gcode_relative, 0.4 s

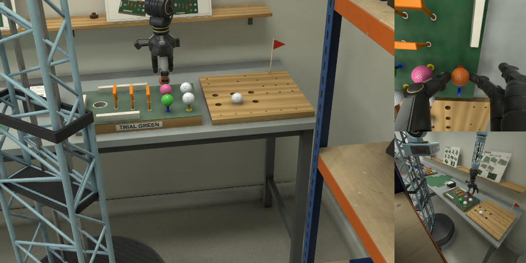R 540 27 72, 0 0 -100, 78 63 0, 39, tips 0 -32 176, 30 94 176, 0 30 178, -30 95 176. Base. Camera -861 -1033 832, 73 48 -50, 53 -85 -3

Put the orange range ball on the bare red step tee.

G91 G1 X-0.2 Y-0.1 Z-1.7 A0.0 B0.0 C0.0 S45.4
M100 (thumb) 0.0 -4.9 0.6
M100 (middle) 0.0 5.9 0.8
